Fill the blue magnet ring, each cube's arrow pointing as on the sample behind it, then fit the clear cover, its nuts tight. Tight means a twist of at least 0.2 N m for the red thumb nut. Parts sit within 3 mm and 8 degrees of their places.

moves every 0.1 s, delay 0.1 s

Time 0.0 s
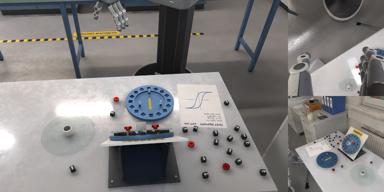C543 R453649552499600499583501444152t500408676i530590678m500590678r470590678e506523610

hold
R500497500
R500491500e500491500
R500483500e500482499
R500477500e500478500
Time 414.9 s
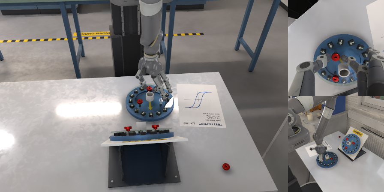C543 R506701480498600499587501450030t500472676i530601674m500525678r470599674e500543439

R500500500500497500500i500515489r500516489
R500500500500480500500i500513490r500512490
R500500500500463500500r500509493
R500500501500456500500i500506495r500505495
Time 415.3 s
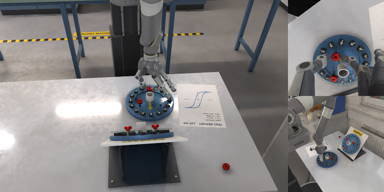C543 R505701480498600499592501462032t500471676i530619662m500527678r470619662e503543439

R500499500500455500500r500503498e535497510
R500499499500455500500e535498512
R500500500500455501500e536500514
R500500501500455501500e536502515
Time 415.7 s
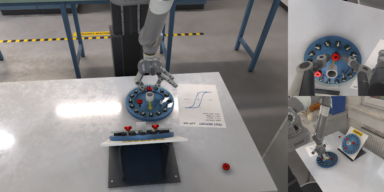C543 R505701479500600498596500529032t500471676i530624657m500527678r470625657e518542444

R500500500500459500500
R500500500500475500500
hold
R499500500
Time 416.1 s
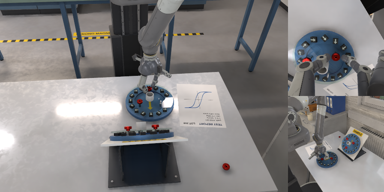C543 R505701479501600499564500577033t500471676i530625657m500527678r470624657e531543449

hold
Rt500505500m500496500
R500500500500500500500t500506500
Rm500496500
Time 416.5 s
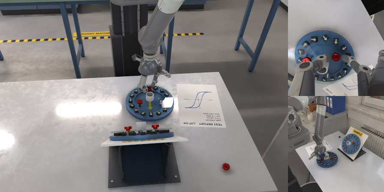C543 R505701479501600498564501577031t500472676i530625657m500526678r470624657e531543449

Rt500501500m500499500
Rt500505498i500498502m500492498r500499501
Rt500511496i500493506m500483494r500495504
R500500500500503500500t500516494m500477491r500491507
R500500500500519500500t500514495i500492506m500480492r500492507
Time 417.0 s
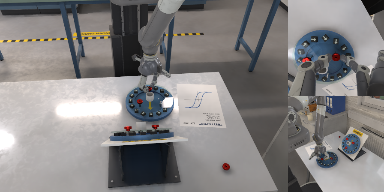C543 R505701479501600499564501577022t500476676i530623659m500521677r470623659e531543449

R500499500500537500500t500514495i500492506m500481493r500492506
R500499500500544500500t500513496i500492506m500482494r500492506
R500499500500545500500t500512496i500492505m500483494r500492505
R500499500500545500500t500511496i500492505m500484494r500492505e462500487
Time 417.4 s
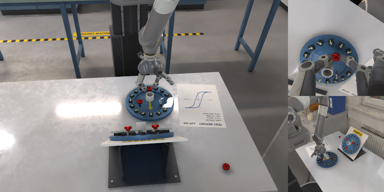C543 R505701480500600498592501540021t500477676i530613666m500521677r470613667e522542445

R500500499500545500500i500492505m500485495r500492505e460501488
R500500499500545500500t500510497i500492505m500487495r500492504
R500499499500542500500t500509497i500492504r500494503
R500500499500525499500m500488496r500496502
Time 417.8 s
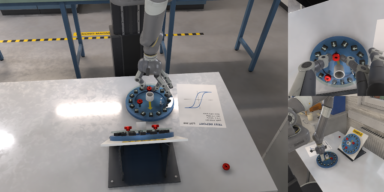C543 R505701480498600499596502471021t500477676i530604672m500521678r470603673e506543440

R500500499500508499500t500509497i500496502r500495502
Ri500496502
Rt500508497m500489496
Rt500506498i500498501m500492497
